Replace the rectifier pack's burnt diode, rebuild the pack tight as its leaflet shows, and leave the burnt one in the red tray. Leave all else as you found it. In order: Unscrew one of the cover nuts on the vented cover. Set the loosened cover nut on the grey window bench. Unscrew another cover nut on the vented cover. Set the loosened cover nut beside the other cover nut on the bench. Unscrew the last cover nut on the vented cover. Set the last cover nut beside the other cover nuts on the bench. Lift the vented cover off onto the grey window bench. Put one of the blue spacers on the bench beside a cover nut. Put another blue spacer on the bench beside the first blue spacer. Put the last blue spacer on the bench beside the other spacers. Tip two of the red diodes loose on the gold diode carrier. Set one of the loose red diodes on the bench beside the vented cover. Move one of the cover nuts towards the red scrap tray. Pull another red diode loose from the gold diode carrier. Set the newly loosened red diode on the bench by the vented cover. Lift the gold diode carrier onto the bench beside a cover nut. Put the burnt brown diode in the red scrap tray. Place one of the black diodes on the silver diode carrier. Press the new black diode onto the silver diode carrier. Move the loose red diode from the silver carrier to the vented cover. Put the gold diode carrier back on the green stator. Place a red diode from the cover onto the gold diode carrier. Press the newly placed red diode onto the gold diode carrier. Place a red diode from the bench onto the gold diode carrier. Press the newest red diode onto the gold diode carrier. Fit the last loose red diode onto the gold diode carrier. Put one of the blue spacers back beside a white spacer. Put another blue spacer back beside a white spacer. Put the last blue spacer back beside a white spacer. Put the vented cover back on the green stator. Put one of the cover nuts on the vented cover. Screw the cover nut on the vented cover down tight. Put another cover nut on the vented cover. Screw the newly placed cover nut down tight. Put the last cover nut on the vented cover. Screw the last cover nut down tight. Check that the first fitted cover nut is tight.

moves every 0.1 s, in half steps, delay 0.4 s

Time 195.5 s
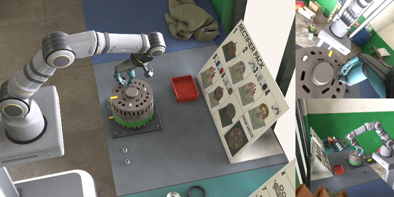C549 R470786512499600499401499515009t513527604i519547604m505550604e426721486

hold
hold
Rt500502500m500499500
Rt501511498i499496499m500495498
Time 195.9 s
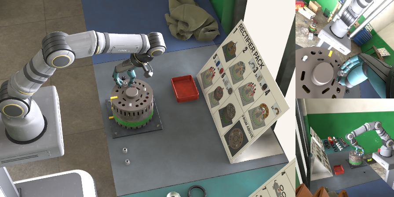C549 R470787512499600499401499515022t513522604i520558605m505556605e426721486

Rt502518495i499492498m500492497
Rt502519495i499491498m500492497
Rt499494502i500501501m500504502
R498494498500504500500t499491503m500507503
R498488498500510500500t499490503i501505502m500508503
